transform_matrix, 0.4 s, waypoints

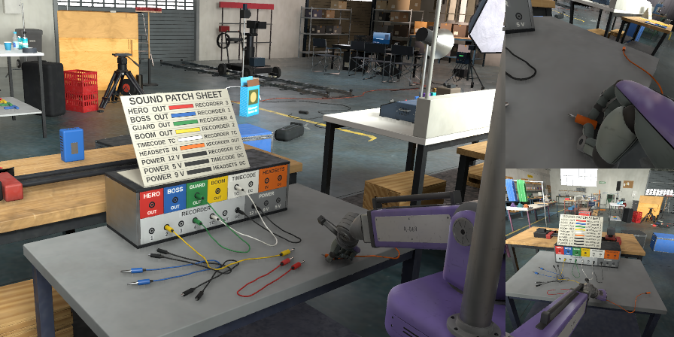R 655 -109 -3, 40 18 -90, 42 -91 0, 0, tips 18 36 104, 19 57 103, 7 32 76, -8 29 70, -16 30 61. Base. Camera -557 967 751, 81 -51 -28, -53 -85 4
matrix: 0.815 0.417 0.402 0.655 0.375 -0.909 0.182 -0.109 0.441 0.002 -0.897 -0.003; gripper: 0.000; thumb: 0.018 0.036 0.104; index: 0.019 0.057 0.103; middle: 0.007 0.032 0.076; ring: -0.008 0.029 0.070; little: -0.016 0.030 0.061
base: 0.000 0.000 0.000

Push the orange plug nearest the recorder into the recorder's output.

matrix: 0.816 0.416 0.401 0.657 0.374 -0.909 0.182 -0.109 0.441 0.002 -0.898 0.003; thumb: 0.018 0.044 0.099; index: 0.021 0.048 0.098; middle: 0.007 0.032 0.074; ring: -0.008 0.029 0.066; little: -0.017 0.031 0.060
